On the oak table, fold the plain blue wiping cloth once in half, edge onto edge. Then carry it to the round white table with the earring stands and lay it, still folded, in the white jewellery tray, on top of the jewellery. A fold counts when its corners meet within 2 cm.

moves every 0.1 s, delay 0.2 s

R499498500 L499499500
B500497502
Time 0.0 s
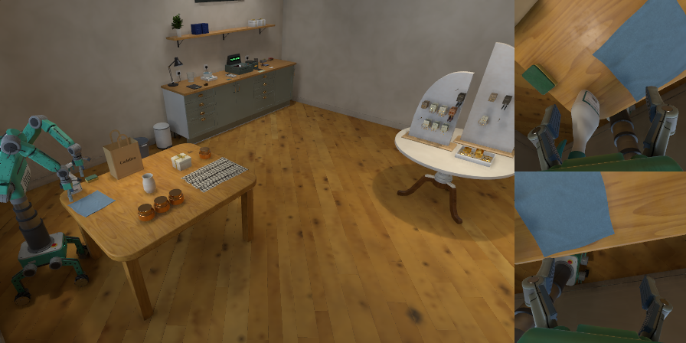C532 R157838706500600500544500410116e112717678 L139834783500600500543500410116e073731803

B501489507
R499499500 L499498500 B501478514
B502468521
B503458527
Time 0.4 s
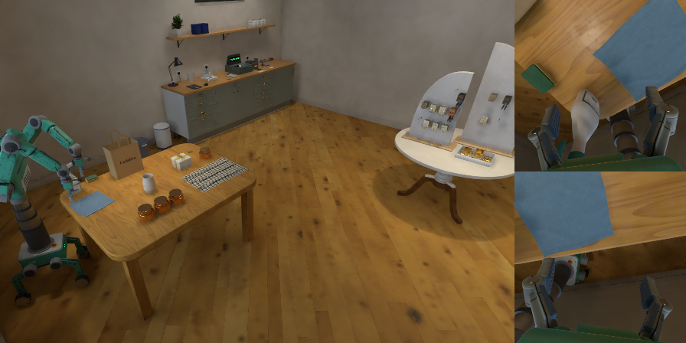C532 R159838706500600499546499411116e115717675 L139834783501600499545499411116e073731800

B503450532
B504443536
B505439539
B505436542
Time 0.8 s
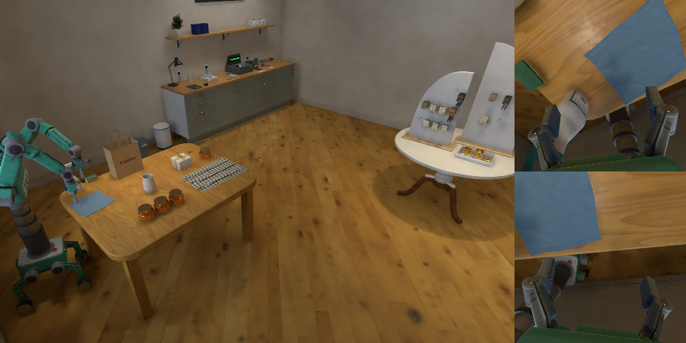C532 R171838698500600500554500416116e131718664 L144834773500600500553500416116e077731784

B505435543
B505435543
B505437541
B505441538
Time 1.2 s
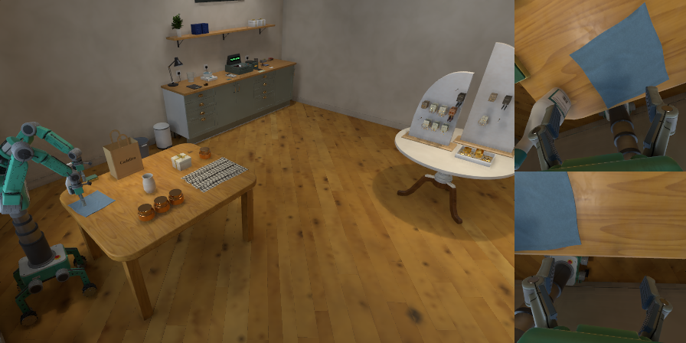C532 R188838690500600500564500423116e152718652 L152834761500600500564500423116e082731764

B505446535
B504453531
B502461525
B501471519
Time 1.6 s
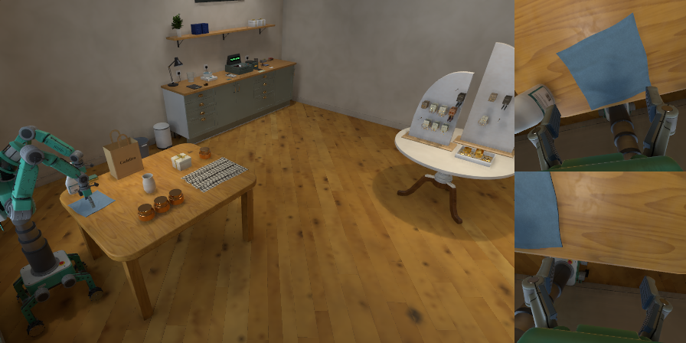C532 R202839686499600500571500430116e167718646 L159834753500600500571500430116e088731752

B501482512
B501492505
hold
hold
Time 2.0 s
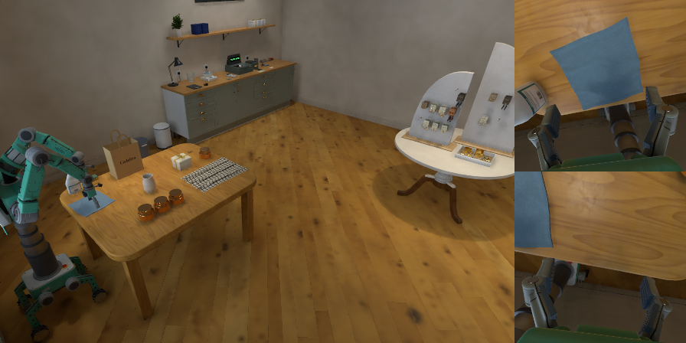C532 R209839685499600500575501434116e177717642 L163834749500600500575500433116e092731743

hold
hold
hold
L500499498 B500500500
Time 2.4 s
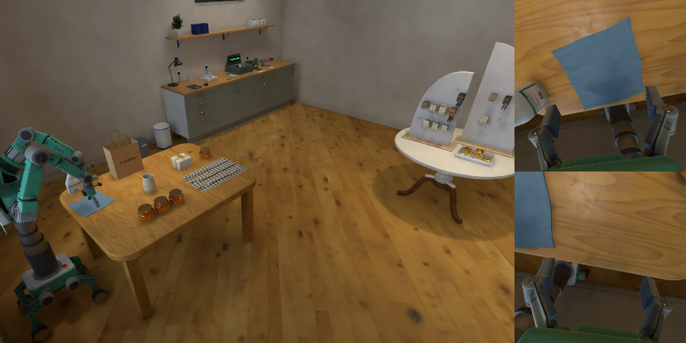C532 R208838686500600500575500434116e177717642 L162834750500600500575500434116e092731743

R499499499
Re505498507 Le504498503
R498499501e507495510 L498499501e507495503
Re508494512 Le508494503
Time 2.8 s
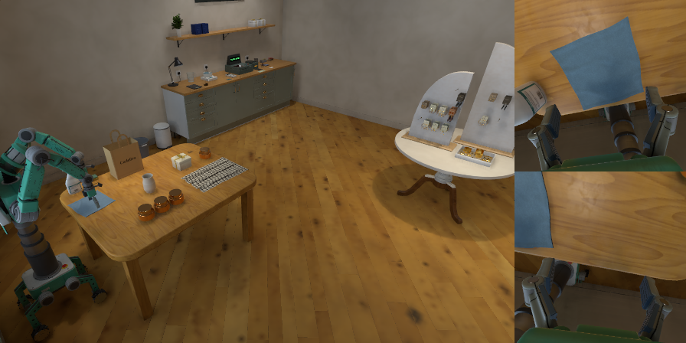C532 R208839685499600500575500434116e178718642 L162834750500600500575500433116e093731743

Re509493512 Le509494504
Re510492513 Le510492504
Re510492514 Le511491503
Re510492515 Le511491503
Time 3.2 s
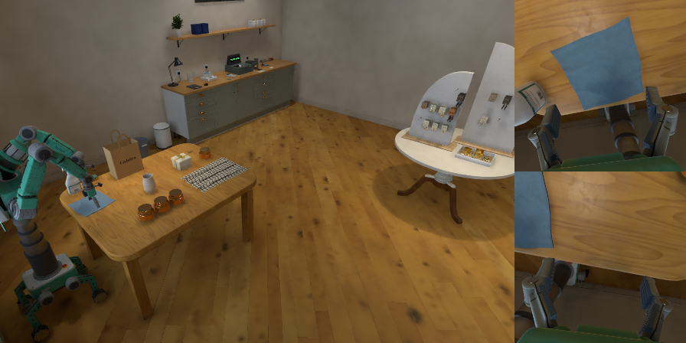C532 R208839685499600500575500434116e181713647 L162834750500600500575500433116e096726744

Re511492515 Le511491503
Re511493514 Le510492503
Re510494513 Le510493503
Re509495511 Le509494503
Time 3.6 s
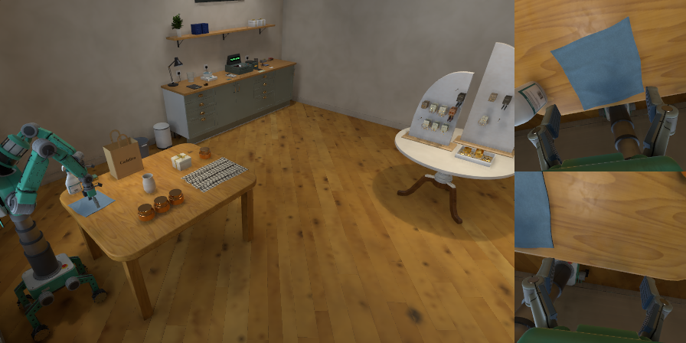C532 R208839685499600500575500434116e184710652 L162834750500600500575500433116e099723744

Re507496510 Le508495503
R499497500e506497508 L499498500e506496503
Re505498506 L499497500e505498502
Le503499502
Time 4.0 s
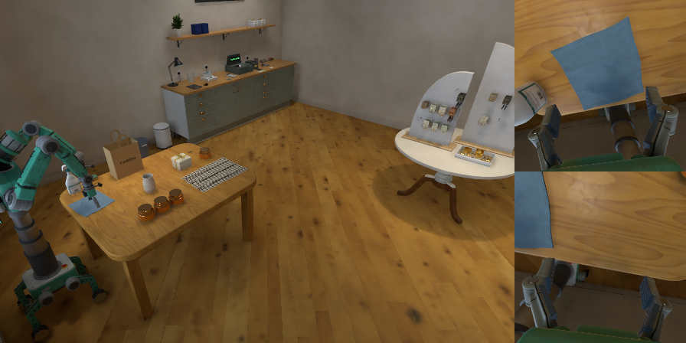C532 R208839685499600500575500434116e187707656 L162834750500600500575500434116e103719745

R498498499
hold
hold
R499498501500499500497 L498498500500500500497
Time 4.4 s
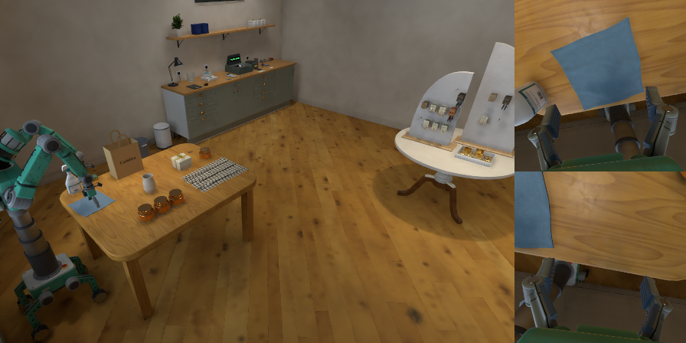C532 R208839685500600500575500434116e189706658 L162834750500600500575500433116e104718745

R498500505500496500500 L498501502500503500500
R497501510500494500494 L497504504500506500494
R496503514500492500504 L497505506500507500500
R496504516500490499490 L497504507500508499496
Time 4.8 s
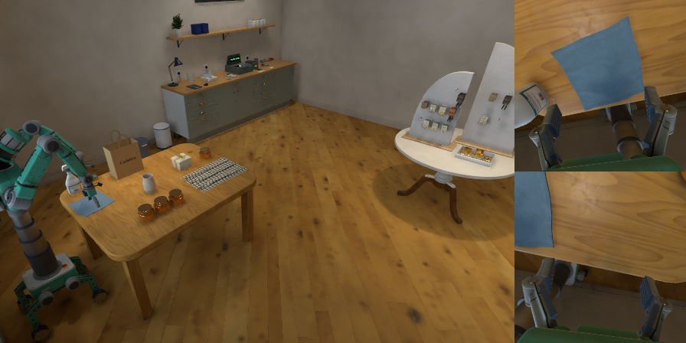C532 R208839687499600500578500438116e189707659 L162835751500600500572500430110e104719746

R496504516500489499500 L497504507500509499500
R495504518500488500492 L497505508500510500496
R495505520500487500500 L497507509500510500500
R497506521500486500494 L497508510500511500494
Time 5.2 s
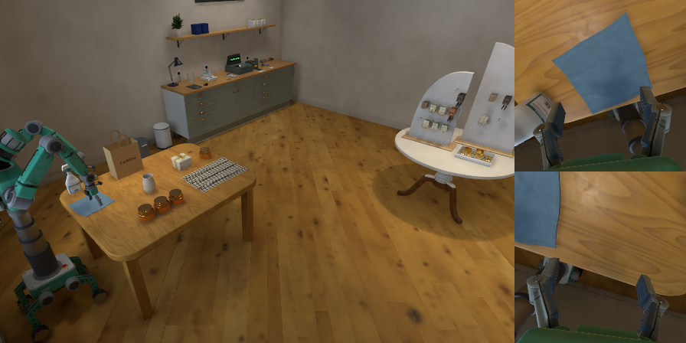C532 R207842695500600499587500452102e188710663 L161838754500600500561500421102e104721750

R497506521501485500500 L497508511500512500500
R496506520501485500495 L497509510500512500495
R496505521500484500500 L496509511500513500500
R496506523500483500495 L495509512500514499495
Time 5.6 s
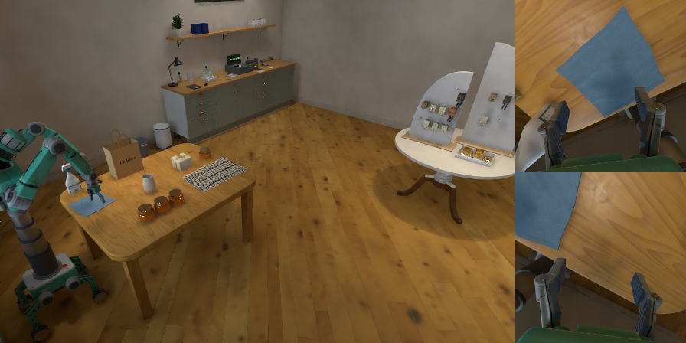C532 R205845704500600500596500472091e190715668 L160842759500600500547500411091e103725755

R496507524501483500500 L496510512500514499500
R495508525501483500494 L496510512501514500494
R495509525500483499500 L496509512501514500500
R496509525500482499494 L496509512500514500494
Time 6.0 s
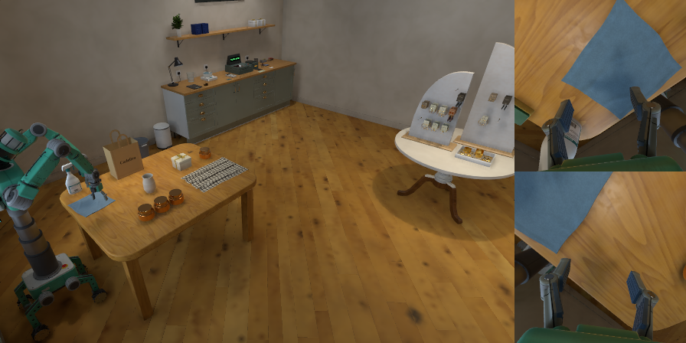C532 R204849715500600499600500498080e191722672 L159847764500600500526500404080e102730761

R496508525501482500500 L496509512500515500500
R496508524501482500495 L496510512500515500495
R496508524500482500500 L497510512500514500500e495518516
R496508524500483500494 L497510512500514500494e495518515
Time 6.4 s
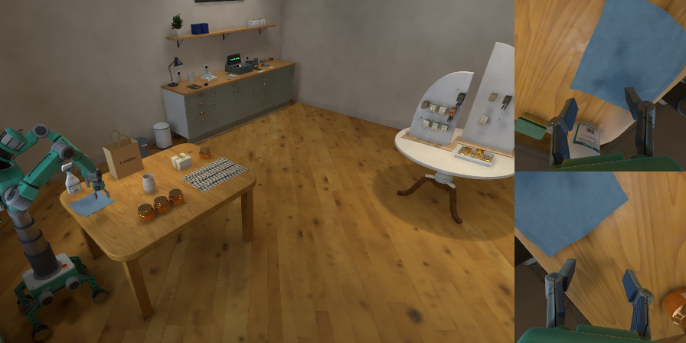C532 R202853725500600500598500522070e192728676 L158852769500600499507499400070e100734765

R496508524501483500500 L497510513501514499500e496517513
R496508522501483500495 L497510512501514499495
R496507522501484500500 L497509511500513500500
R497507522500485500496 L497509510500512500496
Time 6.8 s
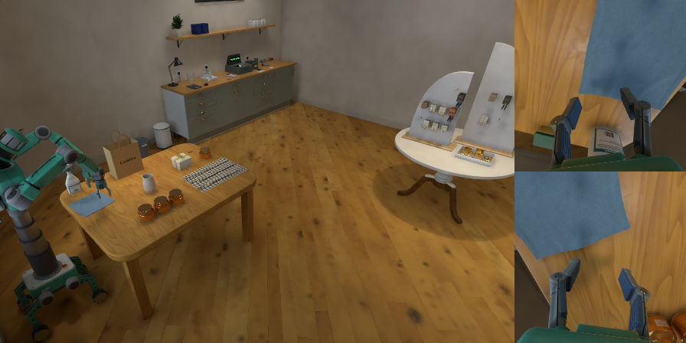C532 R201857736500600499588500547059e194736681 L156857776501600500485500401059e098740771

R497507521500485500500 L498508509500512500500
R497506519501486499496 L499507507500512500496
R497506518501487499500 L498506507501511500500
R497506517501488500496 L497504507501510499496
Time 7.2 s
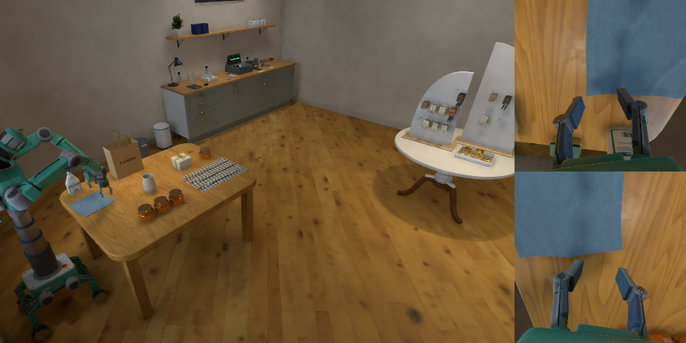C532 R199861746500600499575501566050e194746684 L156861780500600499466499406050e096746775

R497505515500489500500 L498504507500509500500
R497504514500490500500 L498505507500508500500
R498504513501491500500 L498504506500507500500
R498503510501492500500 L498503504500506500500
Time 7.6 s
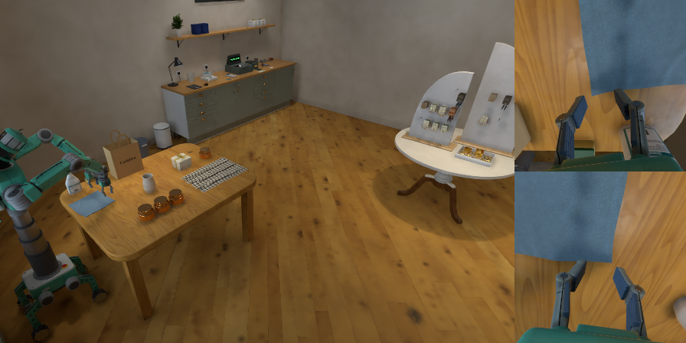C532 R198864754501600499562500579046e193754688 L155864784500600499453499412045e094749777

R498501505501495500500 L499501501500504500500
R499499501501498500503 L500499499501502500503
R500499499500500500503 L500497498501500500503
R500499498500500500503 L500498498500500500503
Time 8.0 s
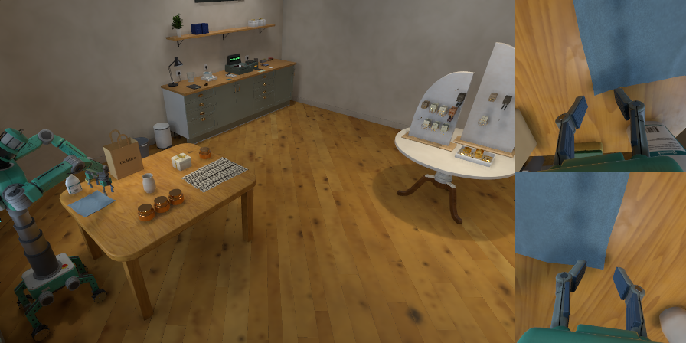C532 R197866758500600500554500584046e192760689 L154866786500600499446499416045e093752779

R500498498500500500503 L500498499500500500503
R500498498500500500503 L500498499500500500497
R500498498501500500495
hold
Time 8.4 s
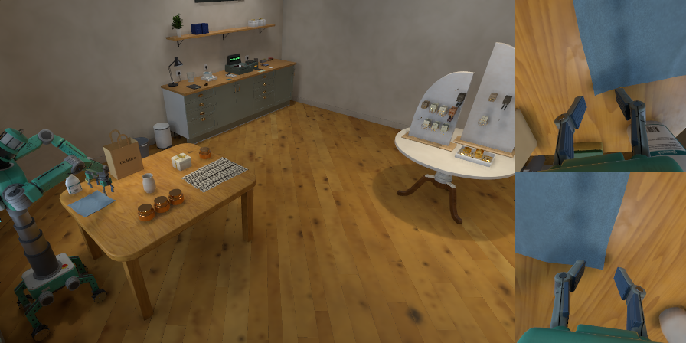C532 R197866758500600499554500584049e192760689 L154866786500600499446499416048e093752779

hold
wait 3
R499497497 L499497497
hold
hold
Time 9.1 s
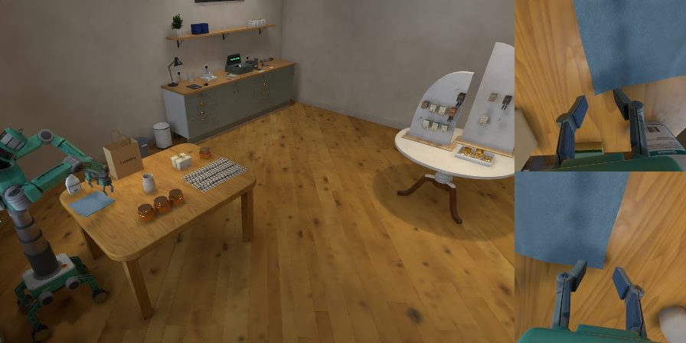C532 R197866758500600500554500584044e192760689 L154866786500600499446499416043e093752779

hold
R500502498499500500500 L500502499
R500506498 L500506499
R500509498 L500509499
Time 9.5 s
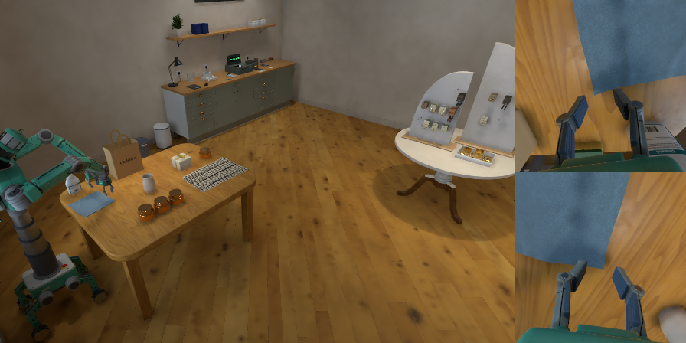C532 R197865758500600500554500584044e192760689 L154866785500600499446499416043e093752779

R500510497499500501500 L500510499499500501500
R501512497 L499512498
R501514497499500501500 L499513499
R500515497 L500514499499500501500
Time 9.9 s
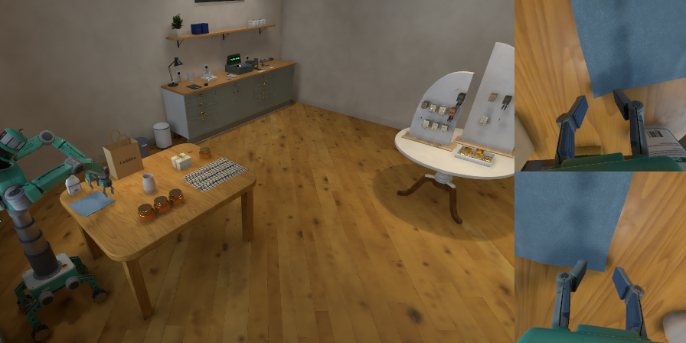C532 R197870757499600498554502584044e192765690 L154871785499600498446498416043e095756779

R500515497499501501500 L500514499
R501513497 L500513499499500500500
R501511497499500500500 L500511499499500500500
R500510497 L500509499
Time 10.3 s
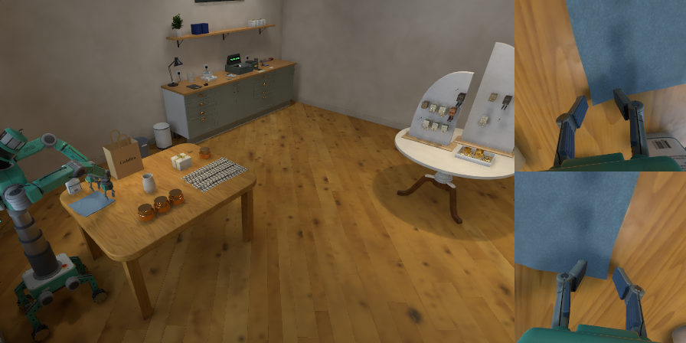C532 R197877757498600497554504584044e192771690 L154877786498600497446496416043e096761779

R499508498500500501500 L501507499e501515501
R499504498500500501500 L500503499500500501500
L500500498
R500500498
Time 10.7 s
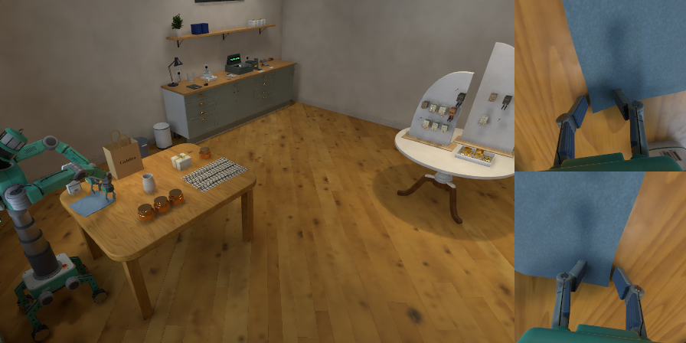C532 R197882757497600495554505584044e191776691 L154882786498600496446495416043e097766779

L500499499
R500500498500500500494 L500499499500500499495
R500501498 L500500499
R500502498 L500501498
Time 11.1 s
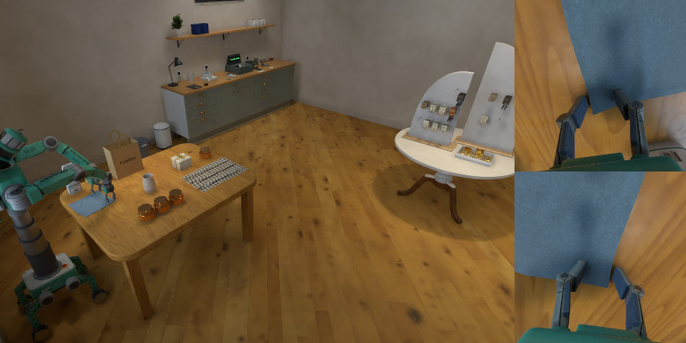C532 R198882757497600495554506584044e191776691 L154882786497600495446494416043e097767779

R500502498500500500505 L500501498501500500504
R500502498500500500494 L500501499501500500490
hold
hold
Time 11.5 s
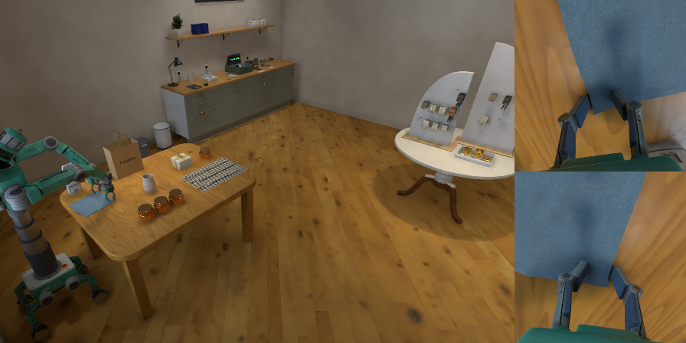C532 R198882757497600495554506584038e191777691 L154882786498600495446495416037e097767779

hold
R500502498500500500494 L500501500500500500496
hold
hold
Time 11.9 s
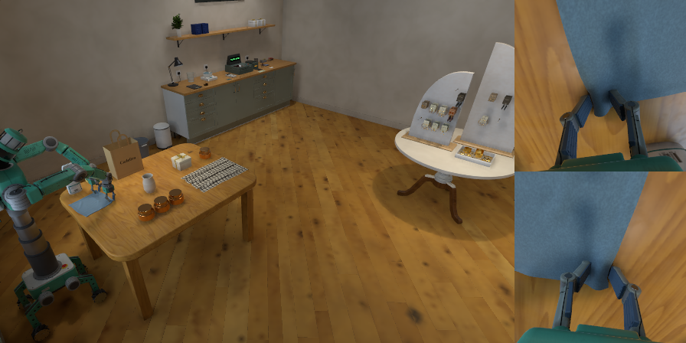C532 R198882757497600495554506584032e191777691 L154882785498600495446495416030e097767779

hold
R500503499500500500495 L500501500501500500494
L500502500
R500503499501500499500
